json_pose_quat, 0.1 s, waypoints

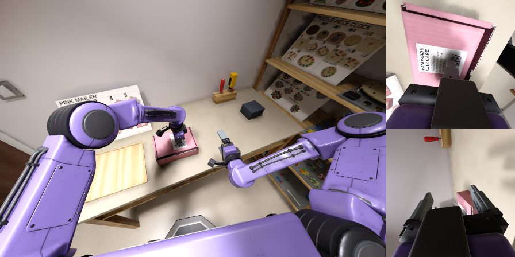R 459 -211 168, 96 0 -30, -29 -13 -95, 94. L 542 -4 92, 0 0 -100, -99 -15 0, 0. Base. Camera 127 -13 693, 63 -11 -77, -17 -99 0
{"right": {"position": [0.459, -0.211, 0.168], "rotation": [0.392, -0.604, 0.532, -0.445], "gripper": 0.094}, "left": {"position": [0.542, -0.004, 0.092], "rotation": [0.002, -0.759, 0.651, 0.001], "gripper": 0.000}, "base": [0.000, 0.000, 0.000]}

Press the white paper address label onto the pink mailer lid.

{"right": {"position": [0.459, -0.212, 0.168], "rotation": [0.395, -0.601, 0.532, -0.447]}, "left": {"position": [0.544, -0.004, 0.081], "rotation": [0.003, -0.759, 0.652, 0.002]}, "base": [0.000, 0.000, -0.001]}
